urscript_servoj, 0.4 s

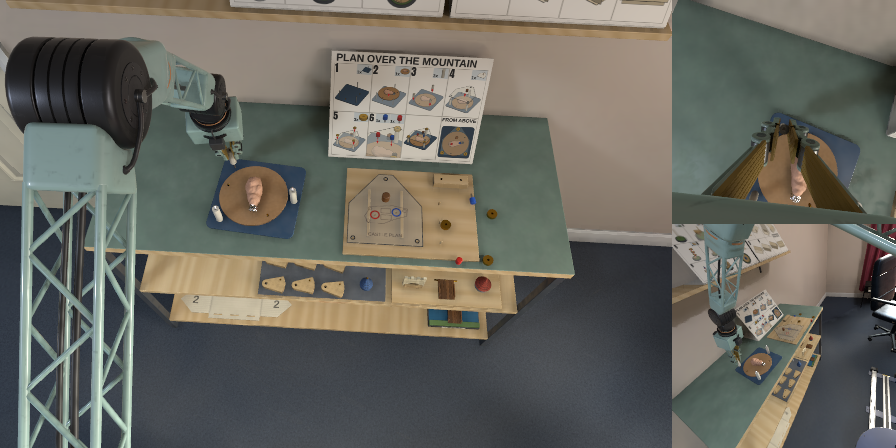R joints -1 55 88 5 22 -13, 993 31 908, 25 4 -97, 17 -99 1, 16. Torso joints 224. Base. Camera 219 -289 2021, 46 2 -89, 6 -100 1
servoj([-0.0219, 0.9657, 1.5346, 0.0823, 0.3837, -0.2198])
rq_move(232)
set_torso([0.224])
set_base([0.000, 0.000, 0.0000])

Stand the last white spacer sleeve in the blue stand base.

servoj([-0.0218, 0.9908, 1.5406, 0.0895, 0.3467, -0.2273])
rq_move(242)
set_base([0.000, 0.000, -0.0001])
